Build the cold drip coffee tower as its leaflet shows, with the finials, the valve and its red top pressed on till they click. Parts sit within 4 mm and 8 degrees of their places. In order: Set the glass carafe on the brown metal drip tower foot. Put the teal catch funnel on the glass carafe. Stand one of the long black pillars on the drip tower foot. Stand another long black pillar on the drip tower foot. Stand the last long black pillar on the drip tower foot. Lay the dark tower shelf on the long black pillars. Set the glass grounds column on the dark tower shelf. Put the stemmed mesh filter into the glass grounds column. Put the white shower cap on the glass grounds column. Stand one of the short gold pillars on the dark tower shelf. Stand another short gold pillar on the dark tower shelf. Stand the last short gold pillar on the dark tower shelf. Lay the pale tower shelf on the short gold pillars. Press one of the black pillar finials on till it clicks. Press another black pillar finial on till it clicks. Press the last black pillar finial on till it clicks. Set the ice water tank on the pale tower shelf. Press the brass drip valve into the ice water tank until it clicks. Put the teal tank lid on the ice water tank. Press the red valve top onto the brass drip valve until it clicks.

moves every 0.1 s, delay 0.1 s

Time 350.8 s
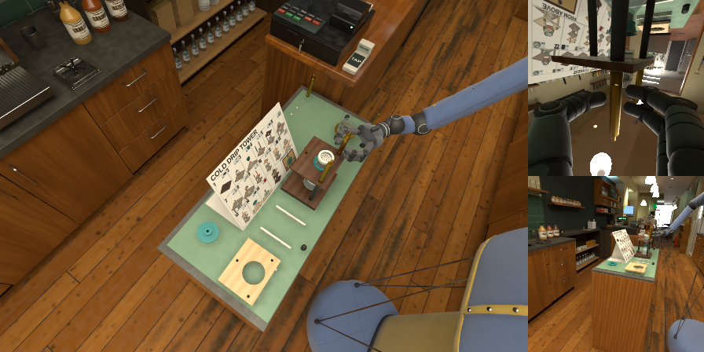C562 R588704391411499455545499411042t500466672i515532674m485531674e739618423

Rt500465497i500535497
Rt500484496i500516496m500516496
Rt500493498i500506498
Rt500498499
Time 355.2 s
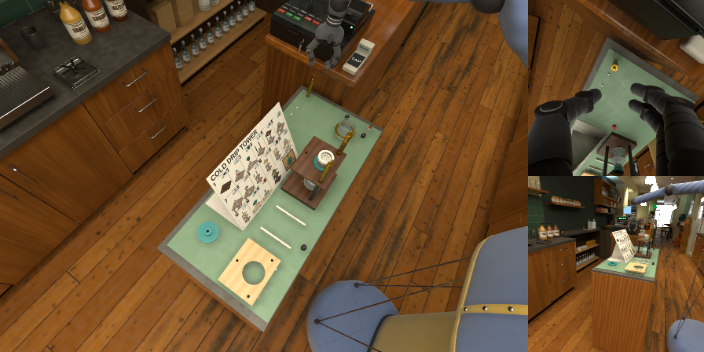C562 R579704504498600495599501487045t500465677i515533678m485533678e656582432

R498522508505497498500t500502499i500499500m500499500e479526497
R499518502t500505499i500497500m500497500e486525496
R501511499t500500501i500500501m500501500
hold
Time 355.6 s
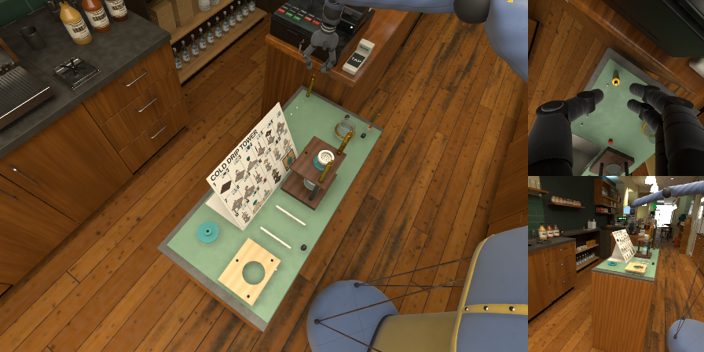C562 R579713508501600500600499491040t500468676i515531678m485530678e650589431

R501499497i500501500m500501500
Rt500499500
R501500498
R500507498500499501500
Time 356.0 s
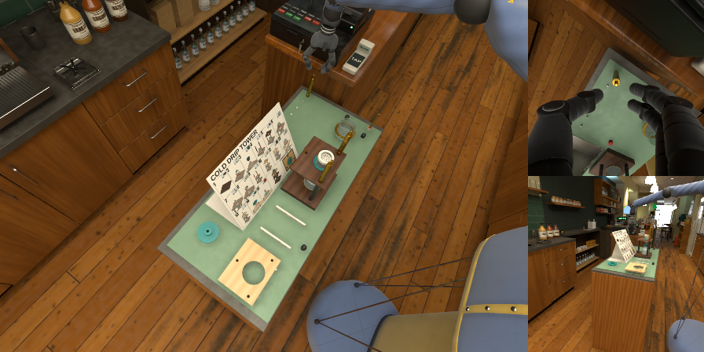C562 R579713508501600501600500491042t500467677i515532678m485531678e650589431

R500514498t500501500
R501519498i500499500m500499500
R501521498t500504500i500497500m500497500
R501521497t500503499i500498500m500498500
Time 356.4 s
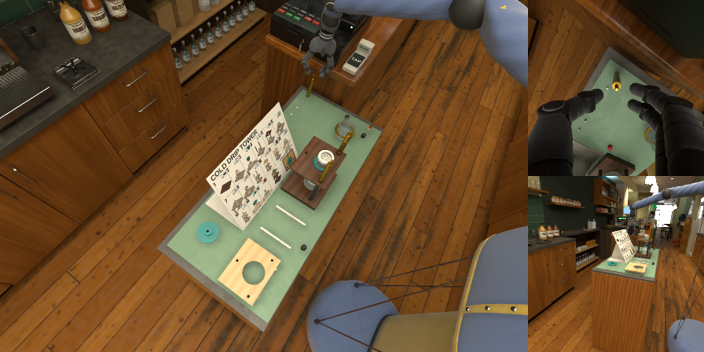C562 R579721508500600500600500492041t500468677i515531678m485531678e649593431

R501520497t500504500i500497500m500497500
R501519498t500502500i500499500m500499500
R501519498t500504499i500497499m500497499
R501517498t500501500i500499500m500499500
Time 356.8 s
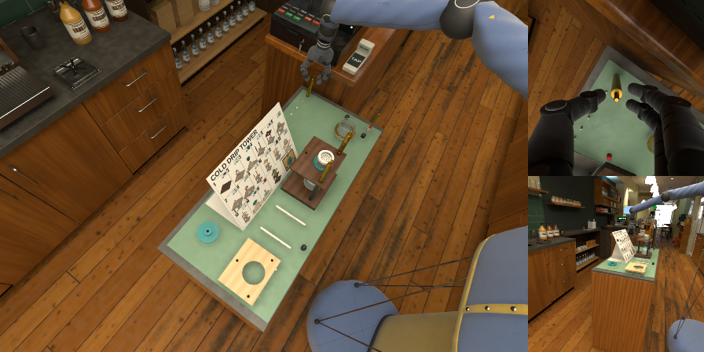C562 R579731508500600500600500492034t500472677i515529678m485528678e647600430

R501513498t500503499i500498500m500498500
R500506498t500501501i500498501m500498501
Rt500501500i500499500m500499500
R501497497t500504499i500497499m500497499
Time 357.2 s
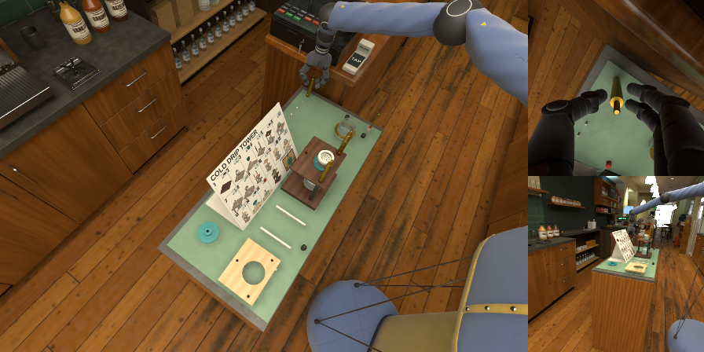C562 R578736508500600500600500492030t500474676i515527678m485526678e644604429

Rt500501500i500499500m500499500
Rt500503499i500497499m500497499
Rt500503501i500496501m500497501
Rm500496501
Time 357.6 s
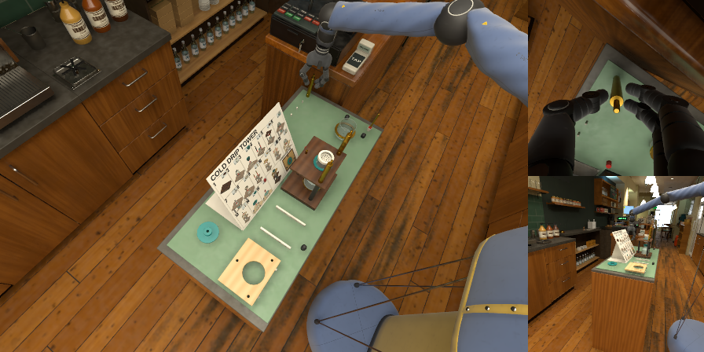C562 R579736508500600501600500492025t500476676i515524677m485524677e645604429

Rt500503501i500496501m500497501
Rt500504500i500495500m500495500
Rt500505500i500494500m500494500
Rt500505500i500494500m500494500
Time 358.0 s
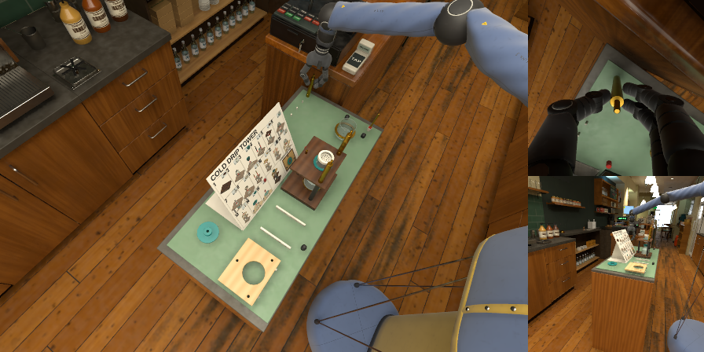C562 R579736508500600501600500492016t500481677i515519678m485520678e645604429

Rt500502500i500498500m500494500
Rt500499500i500500499m500494500
Rm500494500
Rm500494499
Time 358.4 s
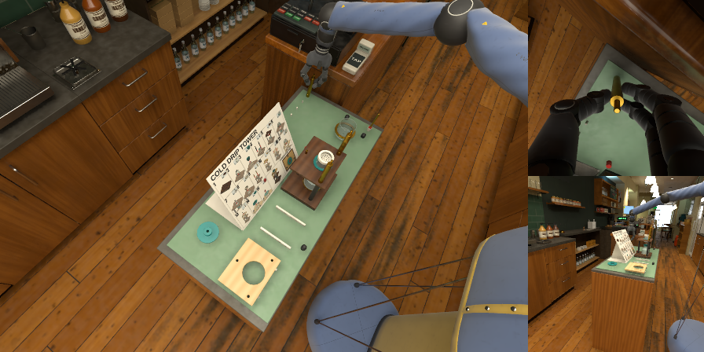C562 R579736508500600501600500492011t500482677i515518679m485513679e645604429

Rt500503499i500498499m500499499
Rt500506498i500496499m500498499
Rt500507498i500495499m500498499
hold
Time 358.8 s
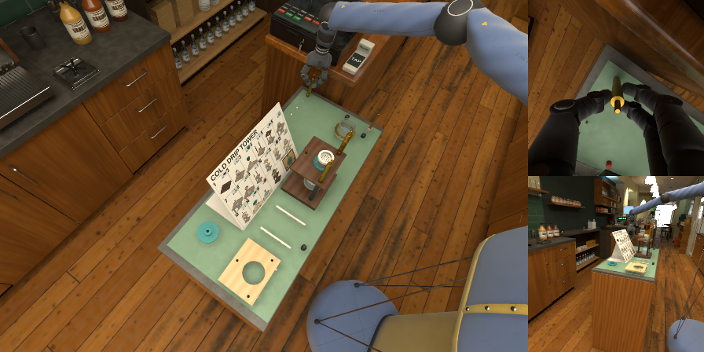C562 R579736508500600501600500492008t500483676i515518678m485509678e645604429

Ri500494498
Ri500493498
hold
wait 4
R502497497
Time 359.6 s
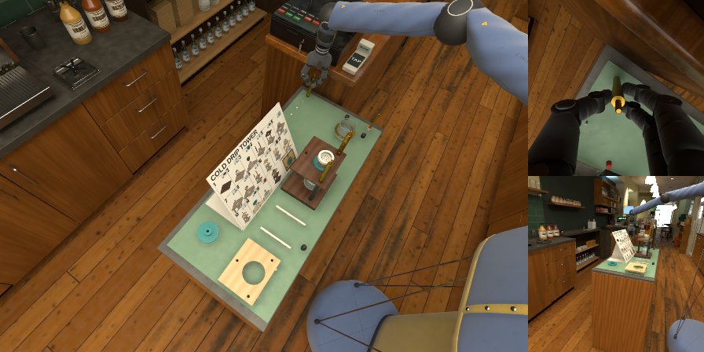C562 R579736508500600501600500492006t500484676i515518678m485507677e645604429

hold
hold
hold
R500491498
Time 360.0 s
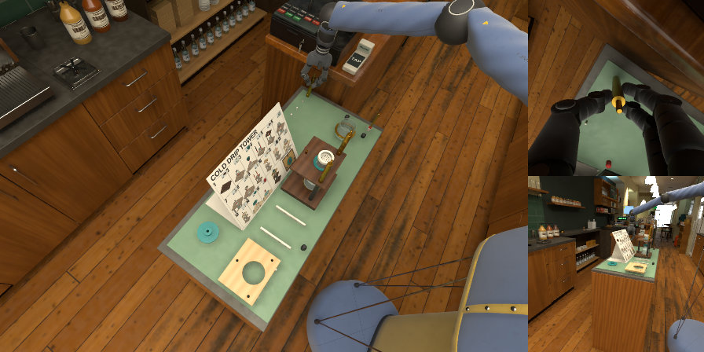C562 R579736508500600501600500492006t500484676i515518678m485507677e646604429

R501484498
R501480497
R502481497
R502487498
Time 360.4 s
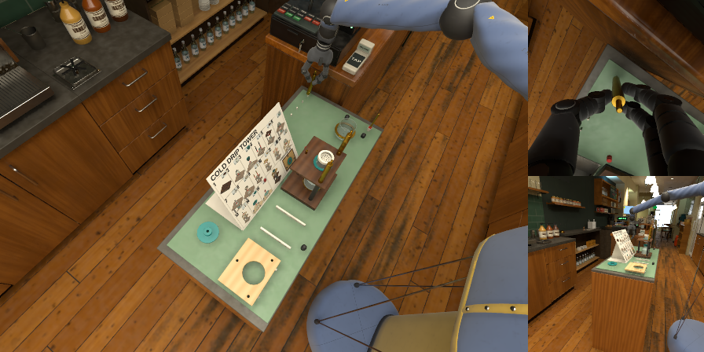C562 R578730508499600501600501492006t500484676i515518678m485507677e647600430

hold
hold
hold
R506496489
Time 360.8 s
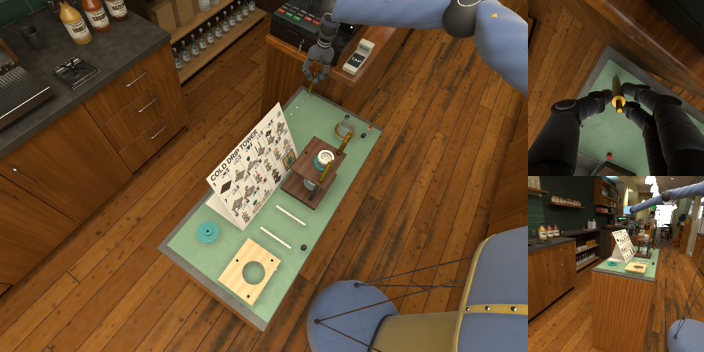C562 R579728508500600501600500492006t500484676i515518678m485507677e648599430

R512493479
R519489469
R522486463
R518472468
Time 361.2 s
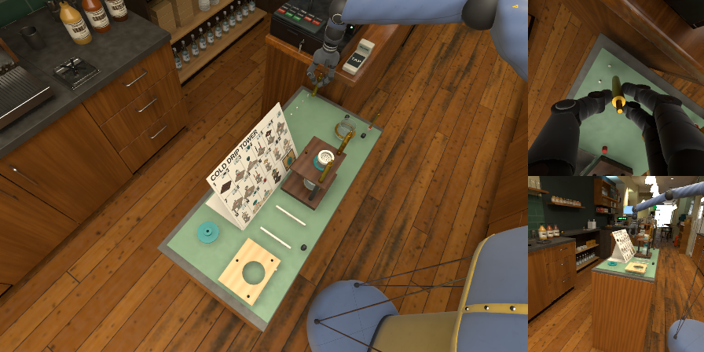C562 R584726498500600501600500492006t500484676i515518678m485507677e661594433

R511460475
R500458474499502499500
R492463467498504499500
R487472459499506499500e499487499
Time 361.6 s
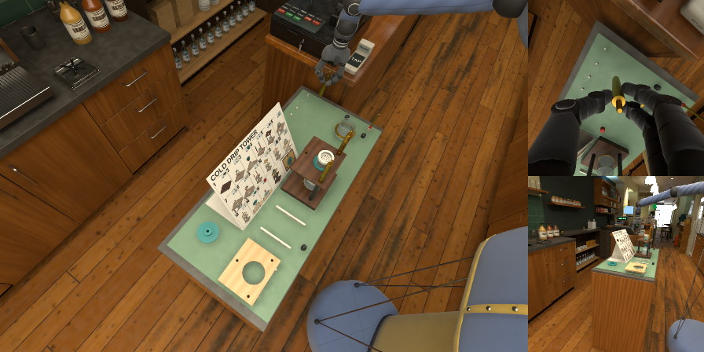C562 R587710486499600502599501490006t500484676i515518678m485507677e676585435

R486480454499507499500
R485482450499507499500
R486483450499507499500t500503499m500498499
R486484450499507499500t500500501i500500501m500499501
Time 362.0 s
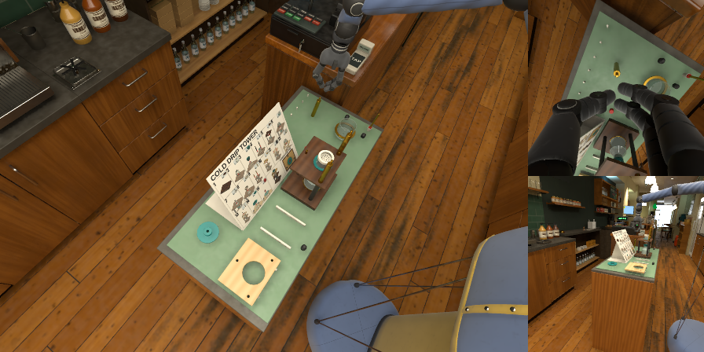C562 R581703469500600502598500481000t500488675i515512677m485507677e679580435

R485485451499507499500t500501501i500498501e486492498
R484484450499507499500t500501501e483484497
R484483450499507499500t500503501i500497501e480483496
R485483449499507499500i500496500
